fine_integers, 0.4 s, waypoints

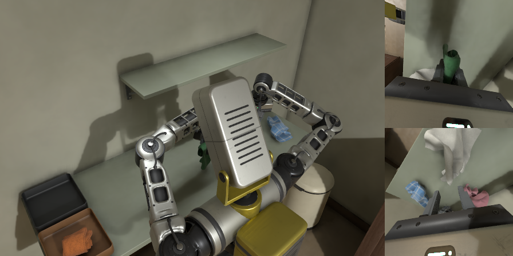R 343 -409 157, 20 -13 -97, 55 84 0, 44. L 371 -172 114, 11 1 -99, 99 8 11, 20. Base. Camera -303 468 917, 61 -52 -60, -65 -76 0
34349,-40927,15735,8271,27847,-1007,4352,37051,-17183,11448,20793,22460,1220,2016,0,0,0

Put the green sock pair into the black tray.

34344,-40930,15722,8273,27847,-1007,4352,38668,-3821,15094,20954,22143,1330,1932,-1,-1,0
